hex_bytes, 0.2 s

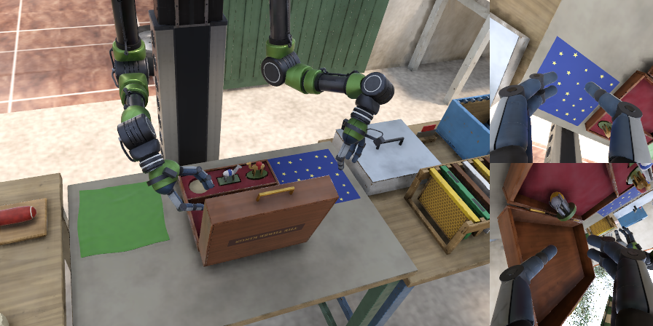R -40 827 690, 84 54 -4, 25 -32 91, 45, tips 0 -31 145, 12 31 147, -12 31 147. L 384 845 872, 3 100 -9, -68 -4 -73, 41, tips 0 29 145, 12 -29 147, -12 -29 147. Base. Camera 985, 6 71 70, 100 -9 0

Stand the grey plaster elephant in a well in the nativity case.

88A7D88C780291366FA4A8008008008008008008008008008367B98187FE7FD7EEAE5800800800800800800800800800800800800
